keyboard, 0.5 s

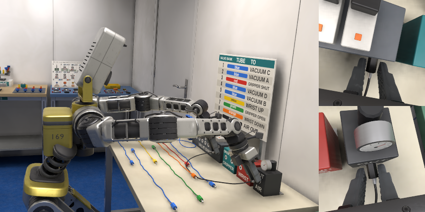R 373 462 1102, 50 86 -6, 32 -25 -91, 21. L 278 463 1400, 41 91 -3, 29 -16 -94, 21. Base. Camera 521, 1 19 98, 100 -6 0

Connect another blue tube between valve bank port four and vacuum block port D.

R> a17 r22 w3 i1 e2 j1 L> a17 r24 w11 q3
